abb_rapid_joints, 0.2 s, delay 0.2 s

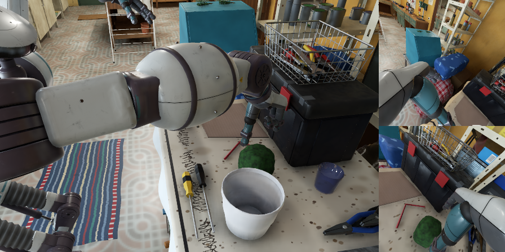R joints -10 138 47 89 114 -45 13, 869 -245 180, 0 0 -100, 92 38 0, 71, tips 22 -6 153, 22 117 156, 8 54 93. L joints 54 123 19 134 94 -65 137, 571 299 365, 60 -47 -65, -48 -86 17, 119, tips 21 13 152, 30 -130 154, 6 -130 154. Torso joints 287. Camera 557 -824 648, 14 80 -58, 99 -17 0
T_ROB_R: MoveAbsJ [-10.0,137.5,46.6,88.8,113.7,-45.4,12.9], vmax, fine, tool0;
T_ROB_R: g_MoveTo 71.4;
T_ROB_R: Set_thumb [21.6,-6.3,153.4];
T_ROB_R: Set_index [21.9,116.9,156.3];
T_ROB_R: Set_middle [8.4,54.2,92.8];
T_ROB_L: MoveAbsJ [54.1,123.4,18.9,134.4,94.3,-65.5,136.5], vmax, fine, tool0;
T_ROB_L: g_MoveTo 119.0;
T_ROB_L: Set_thumb [21.4,13.5,151.9];
T_ROB_L: Set_index [30.0,-129.6,153.6];
T_ROB_L: Set_middle [5.8,-130.1,154.5];
Set_torso [287.3];

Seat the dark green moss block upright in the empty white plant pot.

T_ROB_R: MoveAbsJ [-11.2,137.3,46.4,89.1,113.5,-44.5,12.5], vmax, fine, tool0;
T_ROB_R: g_MoveTo 69.9;
T_ROB_R: Set_thumb [21.6,-5.3,153.4];
T_ROB_R: Set_index [21.9,119.9,155.3];
T_ROB_R: Set_middle [8.4,54.1,92.5];
T_ROB_L: MoveAbsJ [54.0,123.5,19.0,134.3,94.3,-65.4,136.5], vmax, fine, tool0;
